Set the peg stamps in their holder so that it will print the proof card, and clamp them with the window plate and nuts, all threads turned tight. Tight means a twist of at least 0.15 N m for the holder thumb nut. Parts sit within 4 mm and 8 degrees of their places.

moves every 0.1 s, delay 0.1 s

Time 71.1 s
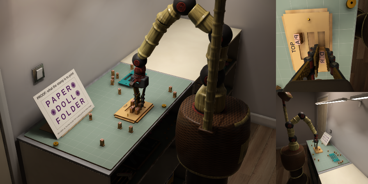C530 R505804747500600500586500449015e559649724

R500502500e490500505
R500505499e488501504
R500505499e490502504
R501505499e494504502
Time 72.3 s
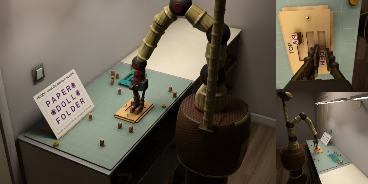C530 R504808747500600500586500449015e554651725

hold
R501499500499500500510
R501499500499500500504
hold
hold
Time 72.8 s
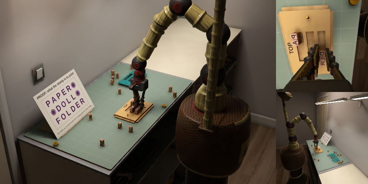C530 R504808747501600500586499449016e554651725

R501497500
R502492500
R502486501
R502482503500499500500
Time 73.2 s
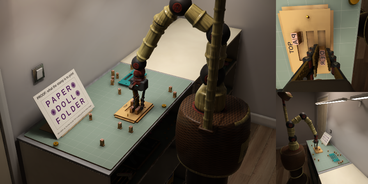C530 R504808746500600500586499449019e555650725

R501482506500498500500
R500487518500493500500
R500494531500488500500
R500499548500482500500
